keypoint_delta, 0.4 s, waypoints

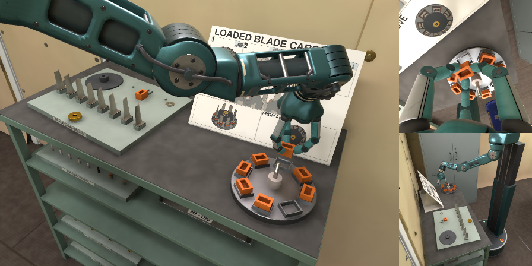R 233 436 550, 0 100 0, 2 0 -100, 26, tips 0 -21 152, 17 10 152, -20 11 151. Base. Camera 523, 2 59 80, 100 -4 0

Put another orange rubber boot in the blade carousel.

R500526500500500486499500516t500508496i491495496m510493495 B500500500
